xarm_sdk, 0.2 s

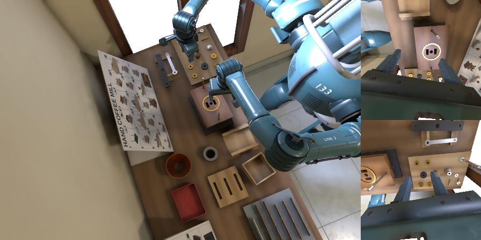R 410 -335 193, 0 0 -100, 14 -99 0, 44. L 353 -102 212, 1 0 -100, 96 -27 1, 89. Base. Camera 576 260 1241, -3 -31 -95, -93 37 -9
right.set_servo_cartesian([409.7, -334.8, 192.6, -180.0, 0.0, 8.0])
right.set_gripper_position(342)
left.set_servo_cartesian([353.4, -102.4, 212.0, 179.7, -0.1, 74.2])
left.set_gripper_position(688)
base.move(0.0, 0.0, 0.0)

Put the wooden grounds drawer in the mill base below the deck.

right.set_servo_cartesian([409.7, -334.7, 192.7, -180.0, 0.0, 8.0])
left.set_servo_cartesian([341.4, -76.3, 213.0, 180.1, -0.3, 65.7])
left.set_gripper_position(711)
base.move(-0.2, -0.2, 0.0)
